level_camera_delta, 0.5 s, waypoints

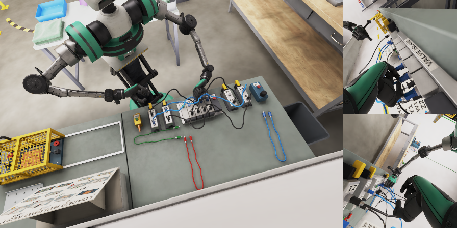R -215 811 531, 87 26 -42, 43 0 90, 12, tips 17 28 107, 17 66 108, 6 43 74, -10 40 66, -21 39 59. L 114 897 540, 26 14 -95, 96 0 26, 0, tips 15 -40 103, 19 -54 108, 6 -45 62, -10 -43 56, -22 -42 50. Base. Camera 992, -8 89 45, 100 9 0

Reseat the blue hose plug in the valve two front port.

R500500500500500500499t500500500i500500501m500500500r500500500l500500500 L500497502500500500501t504487493i504515489m500500500r500500500l501501501
